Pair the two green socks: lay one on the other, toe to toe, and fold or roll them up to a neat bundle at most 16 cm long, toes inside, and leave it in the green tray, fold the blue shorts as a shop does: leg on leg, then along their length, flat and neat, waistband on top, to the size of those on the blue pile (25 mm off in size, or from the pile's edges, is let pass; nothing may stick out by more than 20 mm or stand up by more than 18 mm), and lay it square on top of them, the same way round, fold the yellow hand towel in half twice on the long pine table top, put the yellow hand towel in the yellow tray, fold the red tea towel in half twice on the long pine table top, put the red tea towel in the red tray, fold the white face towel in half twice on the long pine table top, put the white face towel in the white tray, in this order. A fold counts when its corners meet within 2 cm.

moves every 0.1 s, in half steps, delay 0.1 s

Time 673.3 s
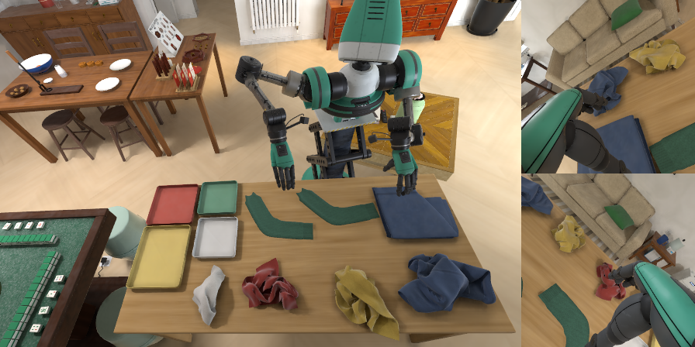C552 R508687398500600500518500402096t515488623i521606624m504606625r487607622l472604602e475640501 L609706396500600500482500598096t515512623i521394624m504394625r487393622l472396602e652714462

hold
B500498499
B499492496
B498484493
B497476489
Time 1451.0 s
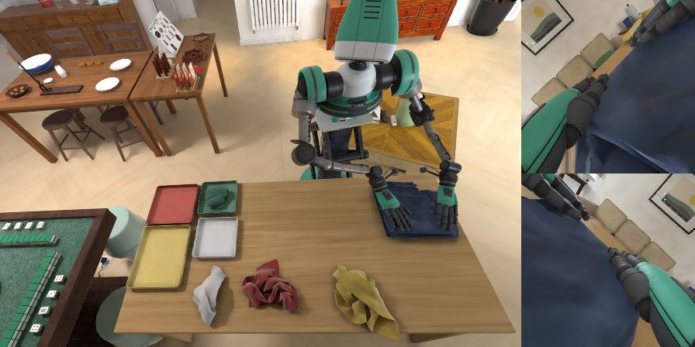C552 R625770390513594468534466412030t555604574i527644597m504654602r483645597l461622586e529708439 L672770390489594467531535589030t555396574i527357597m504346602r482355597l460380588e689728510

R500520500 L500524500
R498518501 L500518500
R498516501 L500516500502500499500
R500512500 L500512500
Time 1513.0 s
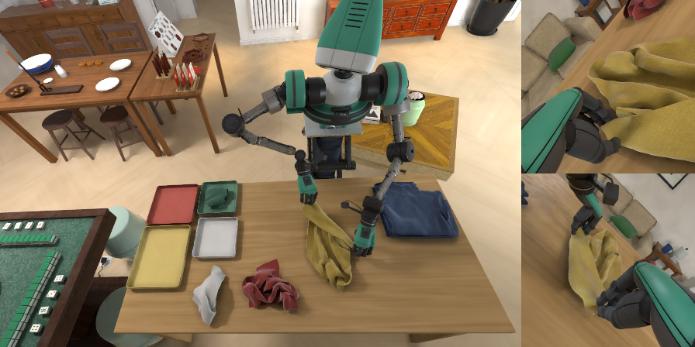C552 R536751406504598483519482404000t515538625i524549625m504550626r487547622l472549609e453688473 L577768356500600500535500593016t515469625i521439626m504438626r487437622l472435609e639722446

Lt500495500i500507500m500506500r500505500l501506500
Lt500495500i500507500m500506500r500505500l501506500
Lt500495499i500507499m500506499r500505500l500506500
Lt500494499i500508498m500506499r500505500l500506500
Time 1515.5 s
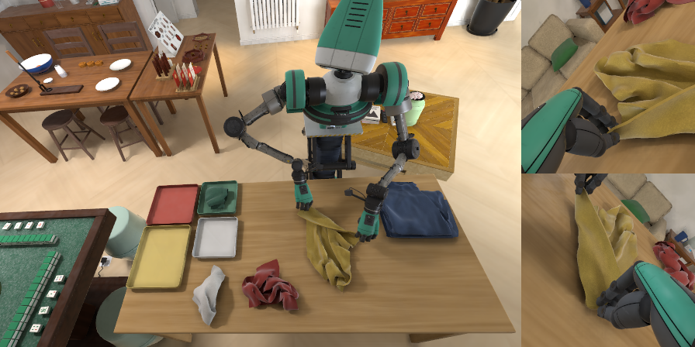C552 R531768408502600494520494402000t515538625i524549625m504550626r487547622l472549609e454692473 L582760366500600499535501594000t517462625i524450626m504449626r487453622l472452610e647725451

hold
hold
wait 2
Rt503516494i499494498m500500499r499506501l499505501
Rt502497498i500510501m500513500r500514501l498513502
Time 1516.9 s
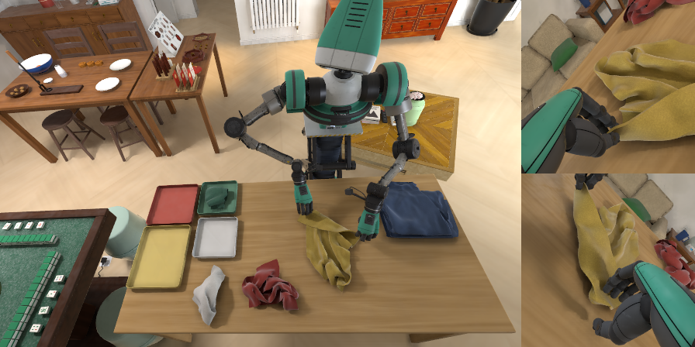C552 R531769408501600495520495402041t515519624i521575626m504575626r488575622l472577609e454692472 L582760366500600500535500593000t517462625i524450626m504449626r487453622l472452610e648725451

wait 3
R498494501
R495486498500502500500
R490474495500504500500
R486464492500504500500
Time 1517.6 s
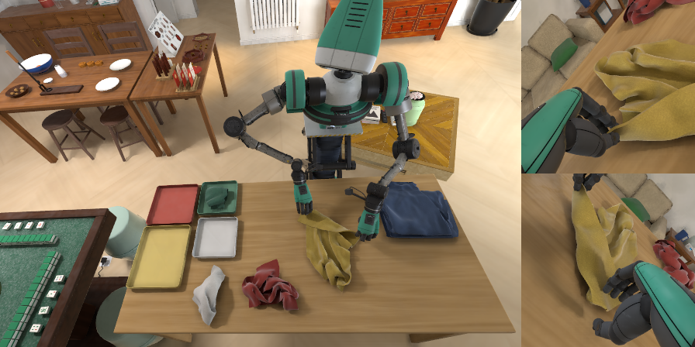C552 R531767408501600495519495402041t515519624i521575626m504575626r488575622l472577609e454692473 L582760366500600500535500593000t517462625i524450626m504449626r487453622l472452610e648725451

R483452489500506500500
R481446488500506500500
R483448489500506500500
R486458492
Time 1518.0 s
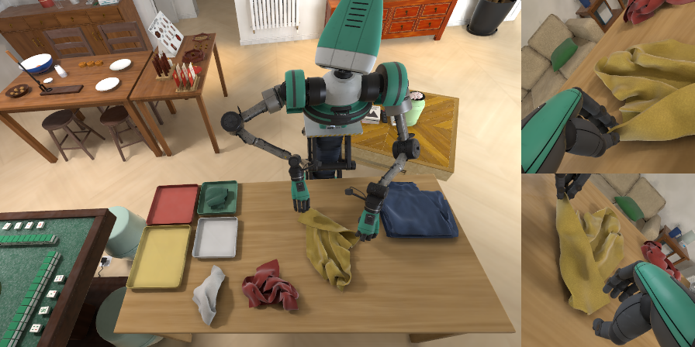C552 R527757406501600494515494401041t515519624i521575626m504575626r488575622l472577609e452687475 L582760366500600500535500593000t517462625i524450626m504449626r487453622l472452610e648725451

R489470493500502500500
R492480496500502500500
hold
hold
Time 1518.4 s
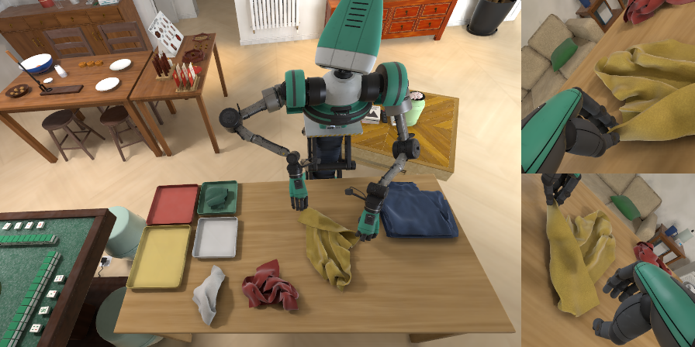C552 R525751405501600494513494401041t515519624i521575626m504575626r488575622l472577609e450684476 L582760366500600500535500593000t517462625i524450626m504449626r487453622l472452610e648725451

hold
R499502496500504500500t500502500i500498500m500499500r500498500l500498500e503496490
R498508490502508499500t500508499i500495499m500497499
R497516482503516501500t500502500i500498500m500499500
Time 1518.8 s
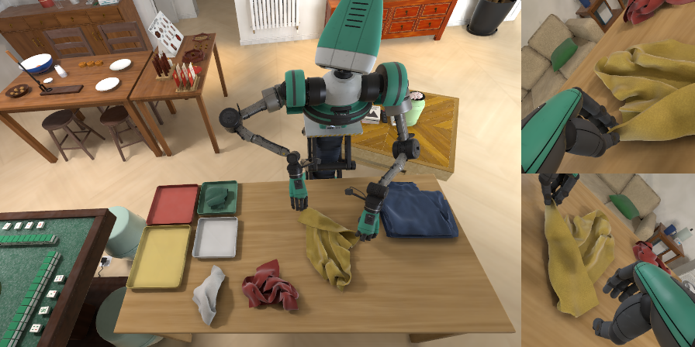C552 R525752404501600494511494401040t515520624i521574626m504574626r488574622l472576609e450684476 L582760366500600500535500593000t517462625i524450626m504449626r487453622l472452610e648725451

R495522474504522500500t500508499i500496499m500497499
R494528468504526500500t500498500i500501500m500499500
R494532468504528500500
R496532472504526500500t500496501
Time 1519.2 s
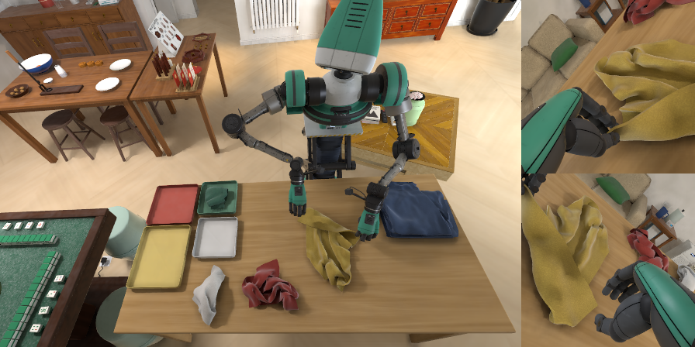C552 R524757398500600498495498400032t515525624i521571625m504572625r488573622l472575609e453687470 L582760366500600500535500594000t517462625i524450626m504449626r487453622l472452610e648725451

R497532475504522499500
R497530482502516499500
R498528490503512501500
R500526494503510501500
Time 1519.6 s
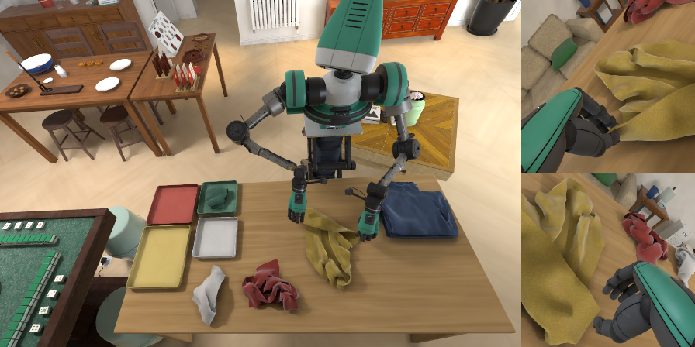C552 R523764394501600501480501402036t515521624i521572625m504572625r488573622l472575609e458692465 L582760366500600500535500593000t517462625i524450626m504449626r487453622l472452610e648725451

R500524494502508499500
R500522494502506499500
R499522496502506499500
R499520498
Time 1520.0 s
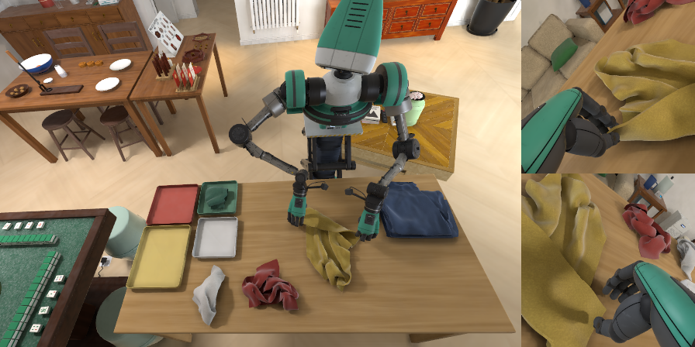C552 R523769393501600502474503403036t515521624i521572625m504572625r488573622l472575609e460696462 L582760366500600500535500593000t517462625i524450626m504449626r487453622l472452610e648725451

R500514500
R500508500500500500500
R500504500
R500504500
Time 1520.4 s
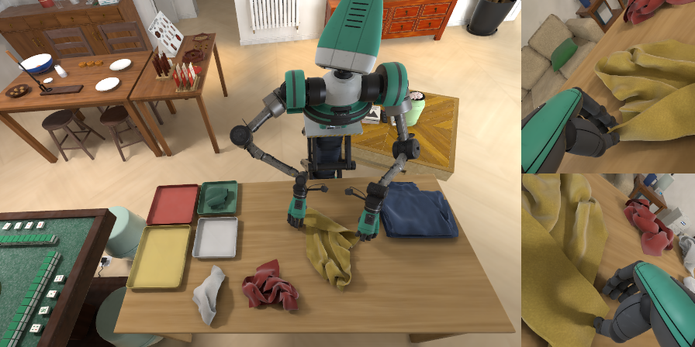C552 R523772392501600503473503404036t515521624i521572625m504572625r488573622l472575609e461697462 L582760366500600500535500593000t517462625i524450626m504449626r487453622l472452610e648725451

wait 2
Rt501503500i500498500m500498500r500497500l500497500
Rt501506500i500496500m500496500r500495500l500495500
Rm500496500r500495500l500495500
Ri500496500m500496500r500495500l501495500
Rt500506499i500496500m500496500r500495500l501495500
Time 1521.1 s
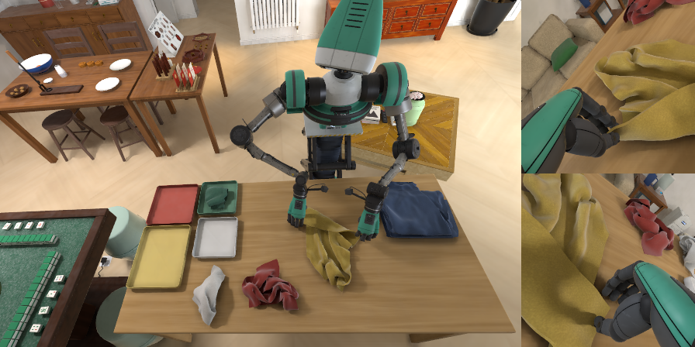C552 R523772393501600503473503404030t515523625i521569625m504569625r488569622l472571609e461697462 L582760367500600500535500593000t517462625i524450626m504449626r487453622l472452610e648725451

Ri500496500m500496500r500495500l500495500
Rt500505500i500496500m500496500r500495500l500495500
Rt500504500i500496500m500496500r500495500l500495500
R499504503t501504500i500496500m500496500r500495500l500495500
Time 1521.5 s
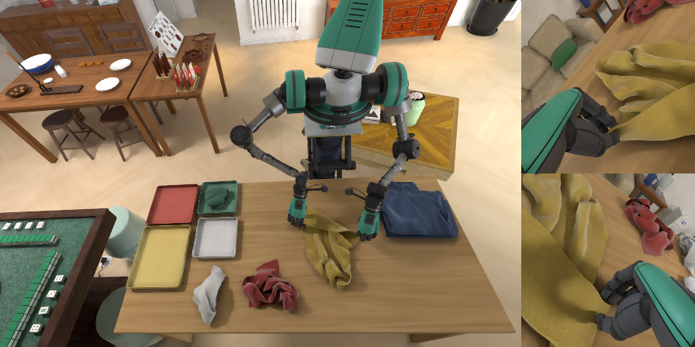C552 R523772392501600503473503404022t514527624i521564625m504564625r488563622l472565609e461697462 L582760366500600500535500593000t517462625i524450626m504449626r487453622l472452610e648725451

R499504503t501506500i500496500m500496500r500495500l500495500
R499504503i500496500m500495500r500495500l500495500
R499504503t500506500i500496500m500495500r500494500l500495500
R500504504t500507499i500495500m500495500r500494500l500495500
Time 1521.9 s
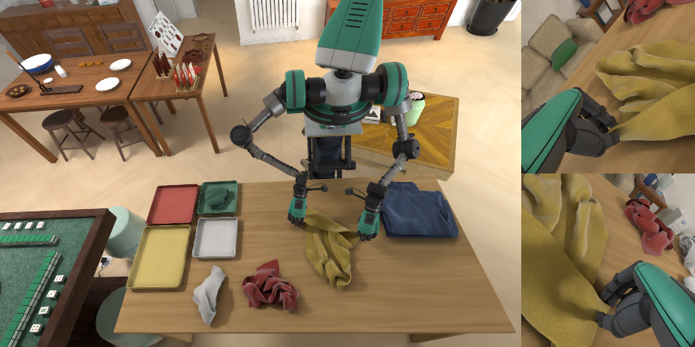C552 R523771393501600503473503404016t515529625i521560625m504560625r488557622l472559609e461697462 L582760366500600500535500593000t517462625i524450626m504449626r487453622l472452610e648725451

Rt500508499i500495500m500494500r500494500l500494500
R499506503t500502499i500494500m500494499r500494500l500494500
R499506503i500493499m500493499l501495500
Ri500492499m500492499
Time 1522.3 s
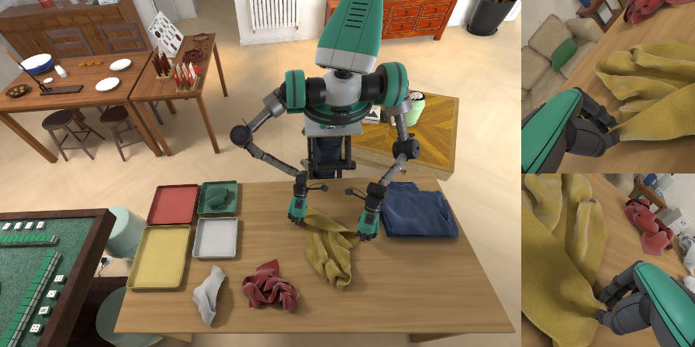C552 R523771393501600503473503404009t515532625i521556626m504556626r487550622l472552609e461697462 L582760366500600500535500593000t517462625i524450626m504449626r487453622l472452610e648725451

Ri500493499
Rt499501500m501497500
Rt500510498i499495498m501498498
Rt501518495i499492497m501496497
Rt501523492i499489495m500495496
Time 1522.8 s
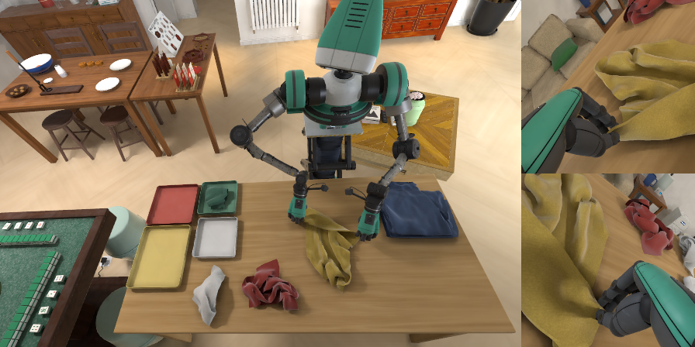C552 R523771393501600503473503404002t516533624i521550626m504549625r487547622l473549609e461697462 L582760366500600500535500593000t517462625i524450626m504449626r487453622l472452610e648725451

Rm500495497
Rm500495498
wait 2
R500502500
R500498500
R500492500498498501500
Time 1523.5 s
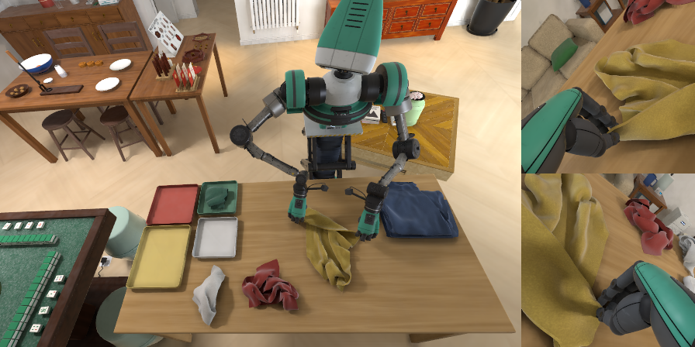C552 R523771393501600503473503404000t517535624i522551626m504546624r487547622l473549609e461697462 L582760366500600500535500593000t517462625i524450626m504449626r487453622l472452610e648725451

R497484499496496501500m501496498
R499474496494494502500
R498470494494494500500
R498468494494494500500
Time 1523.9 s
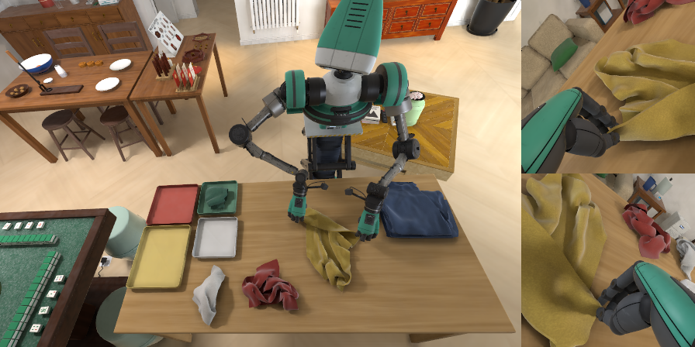C552 R523768393500600501476501403000t517535624i522551626m504547624r487547622l473549609e460696463 L582760366500600500535500593000t517462625i524450626m504449626r487453622l472452610e648725451

R498470494494494502500e492482501
R500474496496494501500
R499478496496496501500
R499486498
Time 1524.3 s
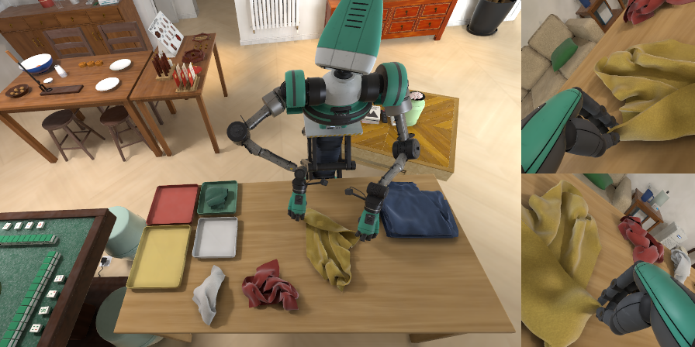C552 R522762392499600496480496402000t517535624i522551626m504547624r487547622l473549609e458693464 L582760366500600500535500593000t517462625i524450626m504449626r487453622l472452610e648725451

R499490498497498499500
hold
hold
hold
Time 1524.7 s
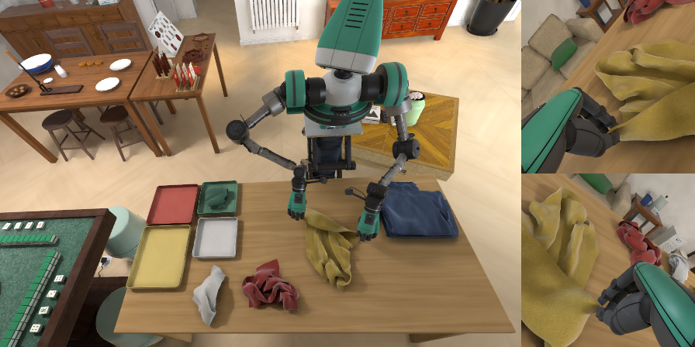C552 R522760391500600495481495402000t517535624i522551626m504547624r487547622l473549609e457692465 L582760366500600500535500593000t517462625i524450626m504449626r487453622l472452610e648725451

R499494498 L500492500
R500484494498500501500 L502484499496502501500
R500470489496500501500 L504470499493504503500
R499456485494500502500 L506458500491504503500
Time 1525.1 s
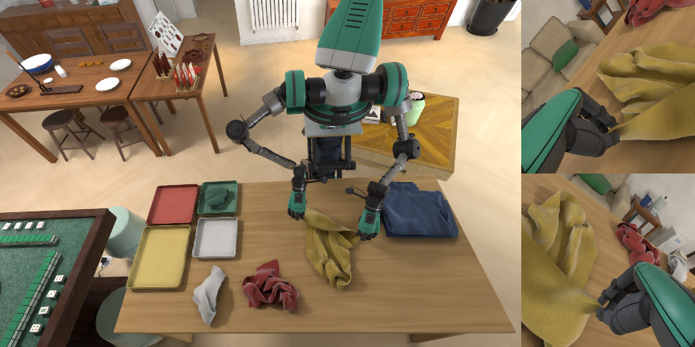C552 R522758390499600494481494402000t517535624i522551626m504547624r487547622l473549609e457691464 L582758366500600498536502593000t517462625i524450626m504449626r487453622l472452610e648725451

R497442482493500503500 L506442500488502502500
R497432480491500503500 L508434499488502502500
R499428479491500503500 L509428501486502503500
R501428480491500503500 L510426503486502503500
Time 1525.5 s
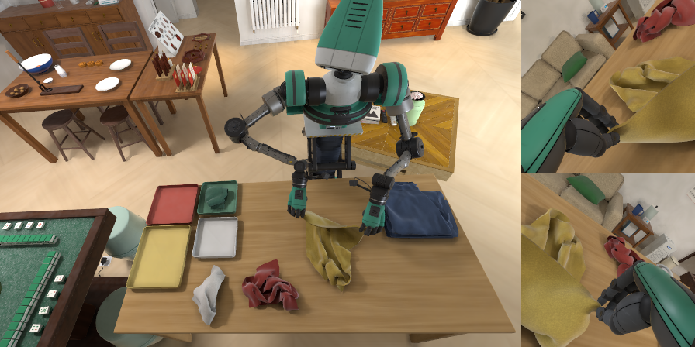C552 R521745386497599488482488403000t517535624i522551626m504547624r487547622l473549609e457689464 L584745366497599489538511592000t517462625i524450626m504449626r487453622l472452610e651724451

R504426482491500503500e499476492 L510426505488500502500
R504426482488498502500e499476492 L510426505488498502500
R504426483488494502500e497478497 L511424507488494502500
R503428484490492502500e496482500 L510428509490492502500
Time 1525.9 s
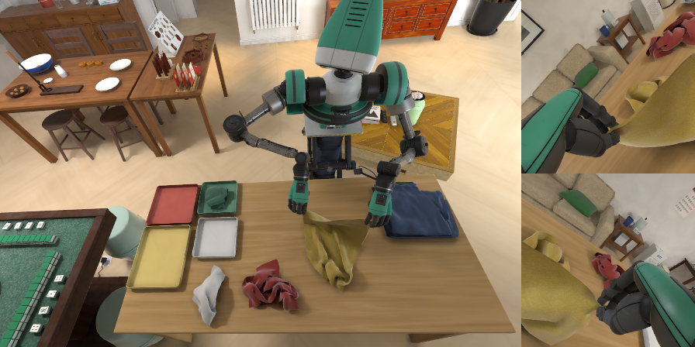C552 R522730382495598480483480404000t516537623i522551626m504545623r487547622l473549609e456684462 L586730366495598480537521591000t517462625i524450626m504449626r487453622l472452610e655721451

R501424485490488502500i497487495e493478503 L508424510490490502500
R501428487488486502500e491478505 L509426512490488502500e503486484
R502426489488486502500t503516494 L509424512488486502500e501482485
R503422490488488502500i499486494 L509422512488486502500e498480484
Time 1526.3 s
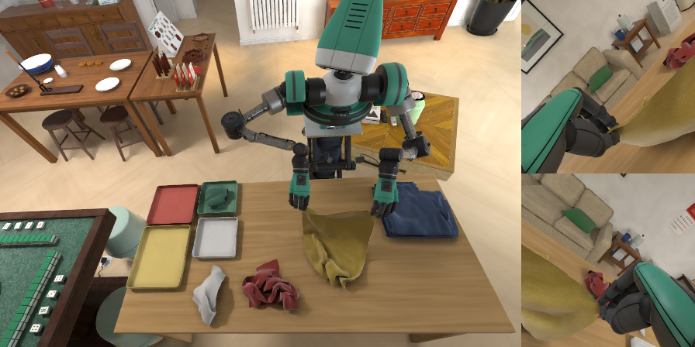C552 R522714378496596472492472404000t513540623i520552626m504545623r487547622l473549609e455680463 L588713368496596471529528591000t517462625i524450626m504449626r487453622l472452610e655719448

R502426495488490502500 L507428514490488502500
R503424497487490500500 L507426512488492502500
R503424497487492500500t504516494 L507426512487492500500
R504426499487492500500m500497499 L507426514487492500500
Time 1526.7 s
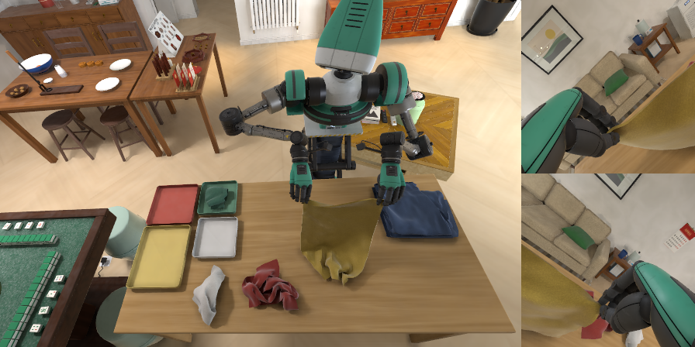C552 R523697376497593463499463407000t513540623i520552626m504545623r487547622l473549609e454675464 L590698370497593463521537590000t517462625i524450626m504449626r487453622l472452610e655715444

R504426500485492501500 L506426517487494500500
R504428500485494501500 L506428517487494500500
R505436502487496500500i500485494 L506436515487494500500
R505448502491496499500t504516494 L505448513489496500500
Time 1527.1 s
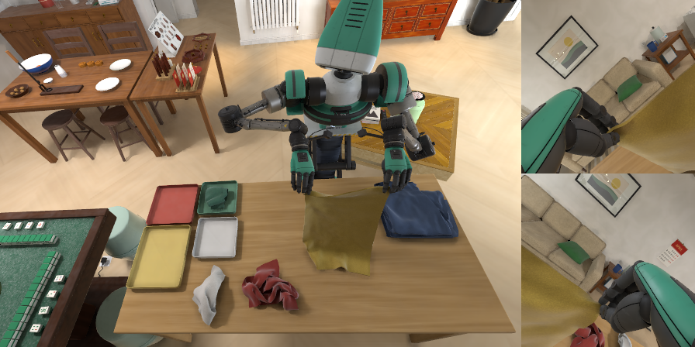C552 R524682376498589454504454411000t513540623i520552626m504545624r487547622l473549609e453672465 L591682373498589454517546587000t517462625i524450626m504449626r487453622l472452610e653711440

R505464502493496498500 L503466509494498500500
R503480501496498500500 L502478506496498500500
R500490500
L501496502
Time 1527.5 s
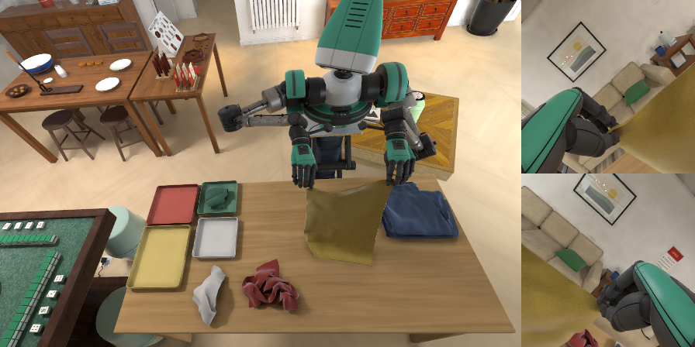C552 R525675376500587450506450414000t514544622i523549625m504544624r487547622l473549609e453671465 L592675375499586450515550585000t517462625i524450626m504449626r487453622l472452610e652708437

hold
hold
Ri497491496m500501499r500504500l500501500
Rl500504500
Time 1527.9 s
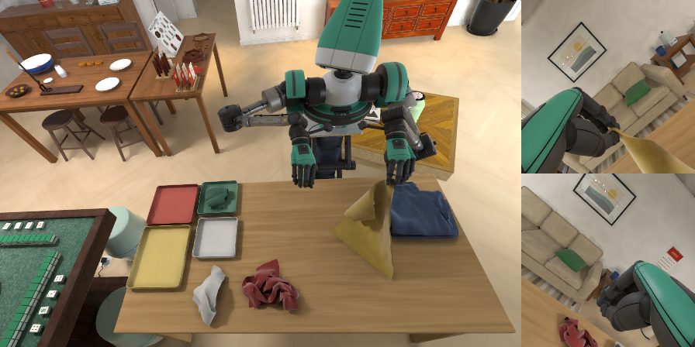C552 R525675376500587450506450414000t514544622i523549625m504544624r487547622l473549609e453671465 L592675375500586450515550585000t517462625i524450626m504449626r487453622l472452610e652707437

hold
Rr500501500
hold
hold
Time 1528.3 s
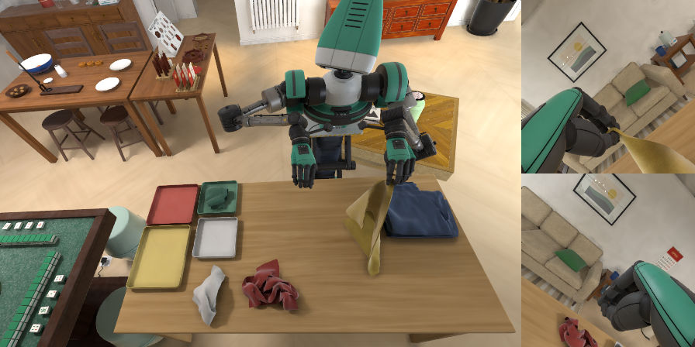C552 R525675376500587450506450413000t514545622i521550625m504547623r488551622l473553609e453671465 L592675375500586450515550585000t517462625i524450626m504449626r487453622l472452610e652707437

hold
hold
hold
hold
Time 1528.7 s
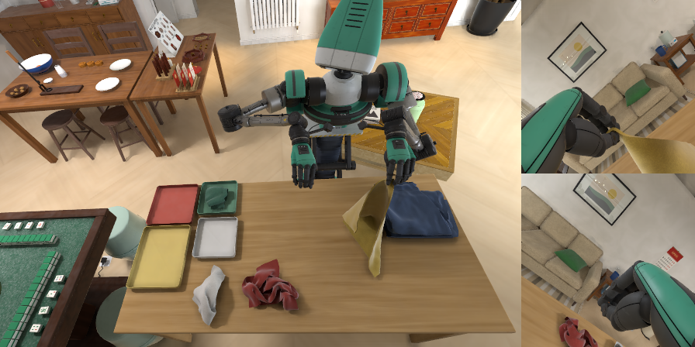C552 R525675376500587450506450413000t514545622i521550625m504547623r488551622l473553609e453671465 L592675375500586450515550585000t517462625i524450626m504449626r487453622l472452610e652707437

hold
hold
hold
hold
